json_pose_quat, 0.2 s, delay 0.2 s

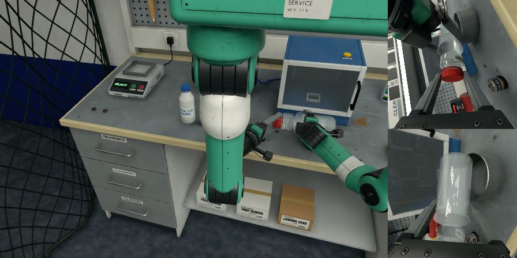R 474 27 99, 89 12 -45, -45 2 -89, 71. L 427 123 121, 89 -45 -7, 3 21 -98, 51. Base. Camera -462 81 786, 73 29 -62, 33 -94 -6
{"right": {"position": [0.474, 0.027, 0.099], "rotation": [0.409, -0.619, 0.584, -0.329], "gripper": 0.071}, "left": {"position": [0.427, 0.123, 0.121], "rotation": [0.412, -0.318, 0.660, -0.542], "gripper": 0.051}, "base": [0.000, 0.000, 0.000]}

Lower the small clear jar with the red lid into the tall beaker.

{"right": {"rotation": [0.410, -0.619, 0.582, -0.333], "gripper": 0.063}, "left": {"position": [0.428, 0.118, 0.119], "rotation": [0.410, -0.319, 0.663, -0.539], "gripper": 0.043}}
